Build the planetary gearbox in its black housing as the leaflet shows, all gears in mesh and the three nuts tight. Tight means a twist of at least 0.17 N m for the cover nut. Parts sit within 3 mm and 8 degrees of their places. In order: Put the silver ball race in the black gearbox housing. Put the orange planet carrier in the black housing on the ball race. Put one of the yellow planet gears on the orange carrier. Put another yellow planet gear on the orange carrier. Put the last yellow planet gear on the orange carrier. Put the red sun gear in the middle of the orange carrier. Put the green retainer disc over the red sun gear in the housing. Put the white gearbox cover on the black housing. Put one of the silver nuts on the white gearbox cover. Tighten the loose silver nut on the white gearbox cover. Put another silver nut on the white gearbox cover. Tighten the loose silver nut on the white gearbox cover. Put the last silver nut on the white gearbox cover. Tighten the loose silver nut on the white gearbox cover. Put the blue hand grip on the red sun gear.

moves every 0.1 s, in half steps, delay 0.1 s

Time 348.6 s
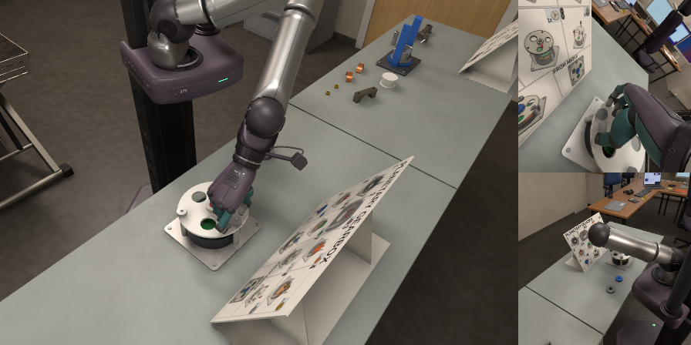C546 R500665372500600501443501418020t516523607i517571608m506544569r490540562l478540555e536572471

Rm500499504l501499503
Rr500500502
Rm500500501r500500502
Rl500500502
hold
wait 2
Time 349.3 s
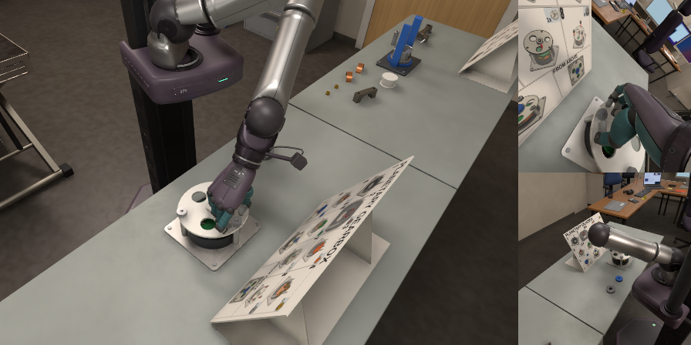C546 R500665372500600501443501418019t516523606i517571608m506543574r490540566l479539560e536572471

R496500501
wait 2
R496496501
R496478501
R499458504
R499452524500498500500
R501458550500496500500
R500470585500494500500
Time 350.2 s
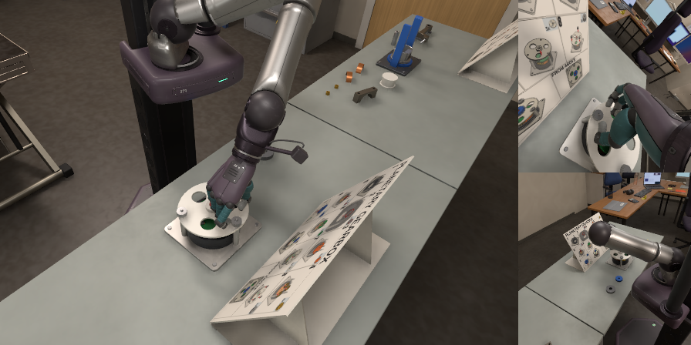C546 R500660373500600501443501418019t516523606i517571608m506543574r490540566l479539560e535570474

R502480611500490500500
R500488629500488500500e473464623
R498498638500486500500e464468630
R496508642500484500500e457474634
R497518644500484500500
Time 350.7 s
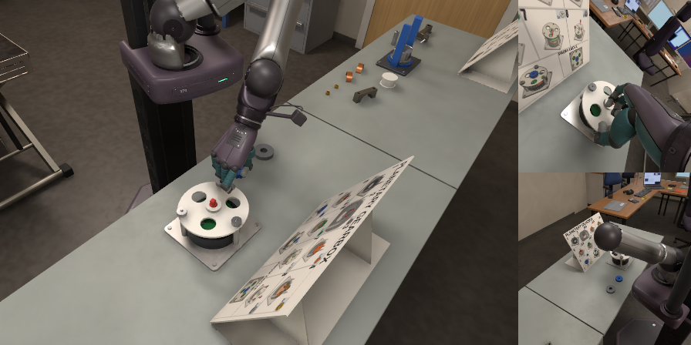C546 R501656395500600500449500414019t516523606i517571608m506543574r490540566l479539560e530562495

R496530640500484500500
R495540632500486500500
R494552610502488500500
R492560586502490500500
R494564557
